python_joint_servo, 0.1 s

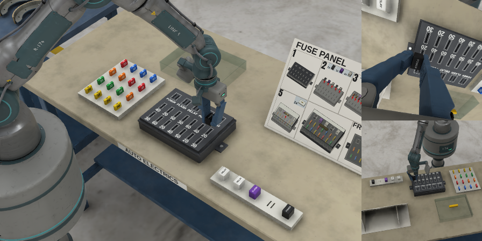R joints 46 43 100 0 38 -35, 423 -406 115, -1 1 -100, 18 98 0, 21. Torso joints 305. Base. Camera -552 -984 1221, 59 41 -70, 50 -86 -8
arm.servo_j([0.800, 0.753, 1.741, -0.008, 0.657, -0.612])
arm.gripper.move(0.021)
torso.move(0.305)
base.move(0.000, 0.000, 0.000)

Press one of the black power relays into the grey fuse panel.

arm.servo_j([0.706, 0.729, 1.791, 0.006, 0.633, -0.530])
arm.gripper.move(0.000)
